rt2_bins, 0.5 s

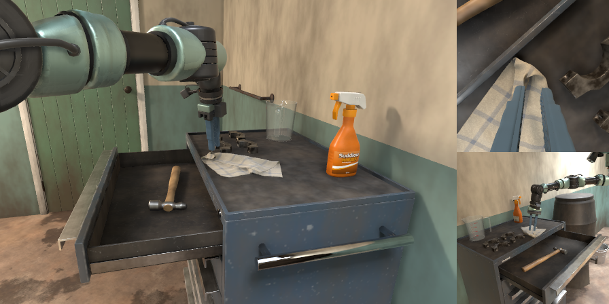R 378 549 162, 10 18 -98, 70 69 20, 17. Camera 205 -278 405, 24 92 -30, 97 -25 2

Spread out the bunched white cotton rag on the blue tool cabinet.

0 148 70 142 99 144 127 254
